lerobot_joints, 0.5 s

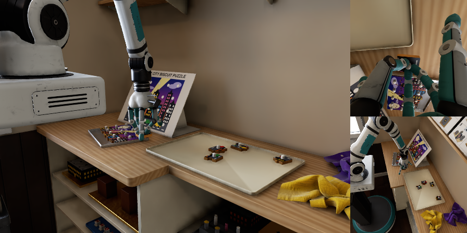R joints -30 38 116 -2 25 -94, 457 229 75, 0 -1 -100, -59 81 -1, 7, tips 0 -12 146, 98 -32 142, 6 9 146, -7 9 146, -99 -32 140. Torso joints 776. Base. Camera -81 -649 371, 60 77 -23, 79 -62 0
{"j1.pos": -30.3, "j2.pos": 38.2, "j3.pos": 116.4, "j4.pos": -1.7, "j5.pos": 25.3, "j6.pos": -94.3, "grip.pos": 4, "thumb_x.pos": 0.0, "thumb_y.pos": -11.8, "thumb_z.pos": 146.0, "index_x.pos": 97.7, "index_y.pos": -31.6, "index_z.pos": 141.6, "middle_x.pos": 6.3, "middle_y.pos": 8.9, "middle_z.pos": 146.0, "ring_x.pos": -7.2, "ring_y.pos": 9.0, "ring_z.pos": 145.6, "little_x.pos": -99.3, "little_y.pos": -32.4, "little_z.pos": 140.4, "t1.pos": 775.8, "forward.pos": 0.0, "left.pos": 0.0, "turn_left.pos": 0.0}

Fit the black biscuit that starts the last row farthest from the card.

{"j1.pos": -46.5, "j2.pos": 39.2, "j3.pos": 115.6, "j4.pos": -0.1, "j5.pos": 25.4, "j6.pos": -71.8, "grip.pos": 0, "thumb_x.pos": 0.0, "thumb_y.pos": -1.8, "thumb_z.pos": 140.0, "index_x.pos": 99.9, "index_y.pos": -32.4, "index_z.pos": 140.0, "middle_x.pos": 1.3, "middle_y.pos": 0.1, "middle_z.pos": 140.0, "ring_x.pos": -2.1, "ring_y.pos": 3.3, "ring_z.pos": 141.2, "little_x.pos": -99.8, "little_y.pos": -32.7, "little_z.pos": 140.4, "t1.pos": 775.7, "forward.pos": -0.1, "left.pos": 0.2, "turn_left.pos": 0.0}
